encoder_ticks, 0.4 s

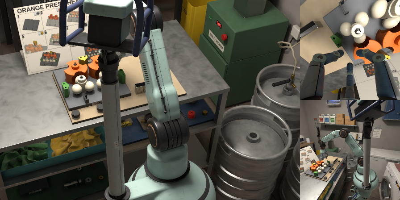R joints 0 25 87 0 59 -31, 536 0 139, 3 0 -100, 86 52 2, 37, tips 0 -27 147, 23 13 147, -23 13 147. Torso joints 279. Base. Camera -1016 544 1444, 66 -31 -69, -39 -92 4
2049,2334,3037,2049,2715,1692,37,0,-27,147,23,13,147,-23,13,147,279,0,0,2048

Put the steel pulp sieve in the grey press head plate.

2150,2243,3208,2067,2647,1813,37,0,-27,147,24,13,147,-23,13,147,279,0,0,2048
